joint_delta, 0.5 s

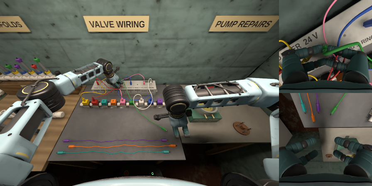R joints 97 45 -101 137 90 -102 91, 309 -185 155, 0 -34 -94, 100 0 0, 37, tips 19 -27 111, 19 27 111, -19 27 111, -19 -27 111. L joints 81 25 -91 54 84 -65 90, 660 178 79, 25 -11 -96, -49 -87 -3, 5, tips 19 10 106, 19 -12 108, -19 -4 106, -19 4 106. Torso joints 692. Base. Head 0 49. Camera 132 0 590, 66 0 -75, 0 -100 0

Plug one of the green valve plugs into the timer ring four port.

R500501500504500500503500t500500500i500500500m500501500r500500500 L511494509485504484489495t500485488i500524473m500519477r500480477 B500500500
